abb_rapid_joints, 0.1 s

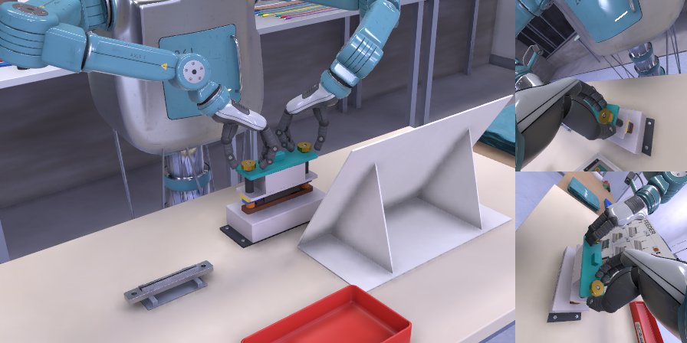R joints 101 41 -114 118 70 -36 26, 416 -72 160, 0 0 -100, 49 87 0, 40, tips 14 19 124, 24 74 125, 6 74 125. L joints 91 27 -100 84 126 -71 -84, 417 68 159, -1 0 -100, 65 76 -1, 39, tips 15 -20 125, 24 -74 125, 6 -74 125. Torso joints 381. Base. Camera 1396 -706 713, -75 50 -44, 57 82 -3
T_ROB_R: MoveAbsJ [101.3,41.1,-113.6,118.2,69.6,-36.2,25.9], vmax, fine, tool0;
T_ROB_R: g_MoveTo 39.8;
T_ROB_R: Set_thumb [14.5,19.2,124.0];
T_ROB_R: Set_index [23.7,73.8,125.4];
T_ROB_R: Set_middle [6.3,74.2,125.1];
T_ROB_L: MoveAbsJ [91.1,26.9,-99.8,84.1,126.4,-70.9,-83.6], vmax, fine, tool0;
T_ROB_L: g_MoveTo 39.3;
T_ROB_L: Set_thumb [15.1,-19.6,124.7];
T_ROB_L: Set_index [23.6,-74.0,125.2];
T_ROB_L: Set_middle [6.5,-73.8,125.3];
Set_torso [380.7];
Set_base [0.0,0.0,0.0];

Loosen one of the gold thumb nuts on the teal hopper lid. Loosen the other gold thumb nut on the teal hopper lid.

T_ROB_R: MoveAbsJ [96.8,40.3,-108.7,123.9,50.0,-51.1,58.5], vmax, fine, tool0;
T_ROB_R: g_MoveTo 39.5;
T_ROB_R: Set_thumb [14.2,19.5,124.0];
T_ROB_R: Set_index [23.9,74.5,125.4];
T_ROB_R: Set_middle [6.0,74.3,125.1];
T_ROB_L: MoveAbsJ [91.0,20.0,-99.8,75.9,126.7,-83.5,-99.9], vmax, fine, tool0;
T_ROB_L: g_MoveTo 39.9;
T_ROB_L: Set_thumb [14.9,-18.7,124.5];
T_ROB_L: Set_index [24.1,-73.8,125.2];
Set_torso [381.7];
